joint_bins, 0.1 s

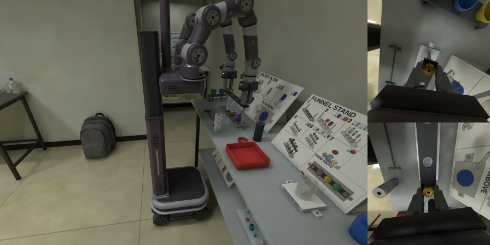R joints -9 22 37 104 0 17 89, 387 -140 161, 0 0 -100, 98 18 0, 27. L joints -8 21 37 104 0 17 -71, 383 142 162, 0 0 -100, 98 17 0, 35. Torso joints 830. Base. Camera -114 -1056 533, 13 88 -46, 99 -14 0

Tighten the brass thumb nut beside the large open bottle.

128 128 128 128 128 128 128 51 128 128 128 128 128 128 128 93 128 128 128 128
